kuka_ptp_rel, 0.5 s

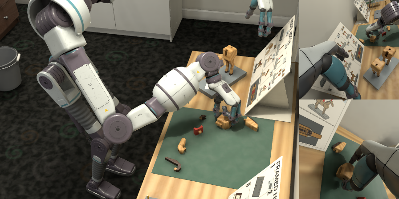R joints 62 21 -49 106 3 -108 58, 714 -80 42, -6 -18 -98, 94 -34 1, 39, tips 21 17 153, 21 98 155, 9 55 92. L joints 78 57 -37 94 94 -83 -17, 715 336 249, -21 -10 -97, -66 75 6, 119, tips 21 14 152, 30 -130 154, 6 -130 154. Torso joints 467. Camera 1038 -1330 1290, -35 66 -66, 91 41 -7

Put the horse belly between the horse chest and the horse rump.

R: GRIP(27.5)
R: SET_thumb({thumb_x 0.8, thumb_y 7.5, thumb_z -0.4})
R: SET_index({index_x 1.0, index_y -7.1, index_z -0.4})
